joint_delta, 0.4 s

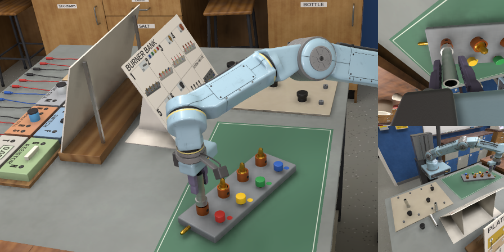R joints -29 62 25 44 -50 93 36, 612 424 109, 0 0 -100, -28 -96 0, 31. Torso joints 517. Base. Camera 262 1320 860, 31 -80 -52, -95 -30 -11

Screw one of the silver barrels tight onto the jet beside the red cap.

R516501549517457498344500 T501
